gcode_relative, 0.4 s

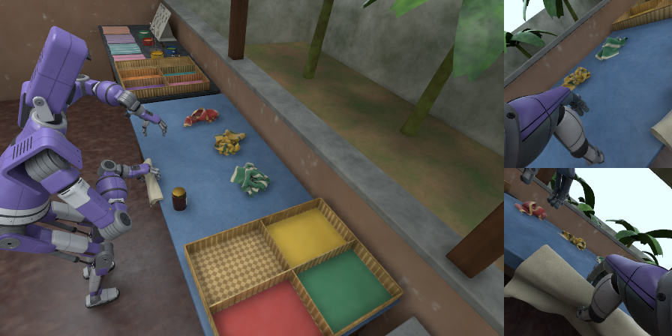R 407 2 9, 45 -1 -89, 89 -1 45, 43, tips 15 18 124, 21 76 125, 4 75 125, -12 73 122. L 485 213 123, 0 0 -100, -96 27 0, 77, tips 15 -1 124, 20 -93 125, 4 -93 125, -13 -93 122. Base. Camera 285 -1080 1025, 41 63 -66, 88 -46 11

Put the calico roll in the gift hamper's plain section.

T1 G91 G1 X-2.9 Y0.5 Z6.3 A0.0 B-8.8 C0.0 S54.6
T1 M100 (thumb) 0.0 -4.3 0.0
T1 M100 (index) 0.0 4.2 0.1
T1 M100 (middle) 0.0 4.5 -0.2
T1 M100 (ring) 0.0 5.8 0.1
